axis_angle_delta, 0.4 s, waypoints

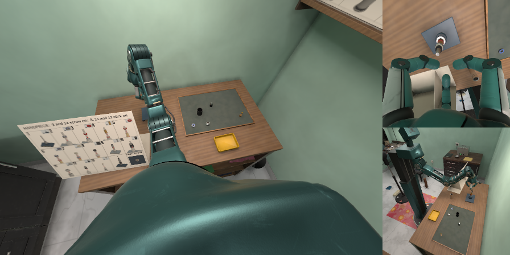R 644 18 1009, 0 0 -100, -87 -49 0, 30, tips 0 -23 137, 20 12 136, -21 12 136. Base. Camera 98 -25 1493, 48 -19 -86, -36 -93 0

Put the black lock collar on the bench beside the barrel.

position: 2.4 0.5 -0.2; rotation: -0.12 -0.26 0.96 1.6; gripper: 3.1; thumb: 0.0 0.0 0.0; index: 0.0 0.1 0.0; middle: 0.0 0.0 0.0
base: 0.0 0.0 0.0
